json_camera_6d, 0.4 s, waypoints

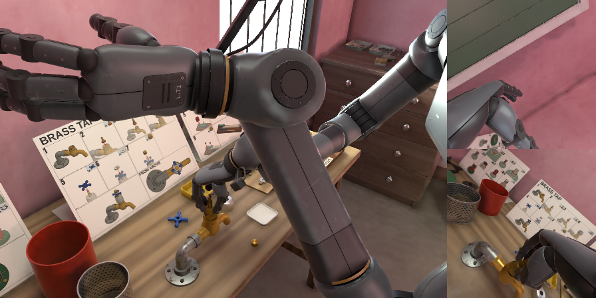R -32 137 852, -1 84 54, -90 -24 37, 13, tips 16 32 123, 25 61 124, 6 61 125, -13 42 57. L -157 -104 330, -86 -41 31, 49 -46 74, 96, tips 17 13 122, 29 -106 123, 6 -107 125, -18 -107 121. Base. Camera 721, 0 -84 -55
{"right": {"position": [-0.032, 0.137, 0.852], "rotation": [-0.444, 0.481, -0.756, -0.896, -0.245, 0.371], "gripper": 0.013, "thumb": [0.016, 0.032, 0.123], "index": [0.025, 0.061, 0.124], "middle": [0.006, 0.061, 0.125], "ring": [-0.013, 0.042, 0.057]}, "left": {"position": [-0.157, -0.104, 0.330], "rotation": [0.163, -0.784, -0.598, 0.491, -0.461, 0.739], "gripper": 0.096, "thumb": [0.017, 0.013, 0.122], "index": [0.029, -0.106, 0.123], "middle": [0.006, -0.107, 0.125], "ring": [-0.018, -0.107, 0.121]}, "base": [0.000, 0.000, 0.000]}

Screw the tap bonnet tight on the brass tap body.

{"right": {"position": [-0.032, 0.138, 0.849], "rotation": [-0.525, 0.460, -0.716, -0.851, -0.293, 0.436], "gripper": 0.017, "thumb": [0.016, 0.029, 0.123], "index": [0.025, 0.063, 0.124], "middle": [0.006, 0.064, 0.125], "ring": [-0.013, 0.041, 0.057]}, "left": {"position": [-0.158, -0.103, 0.330], "rotation": [0.163, -0.784, -0.599, 0.493, -0.462, 0.738], "gripper": 0.096, "thumb": [0.017, 0.013, 0.122], "index": [0.029, -0.106, 0.124], "middle": [0.006, -0.107, 0.125], "ring": [-0.018, -0.107, 0.121]}, "base": [0.000, 0.000, 0.001]}
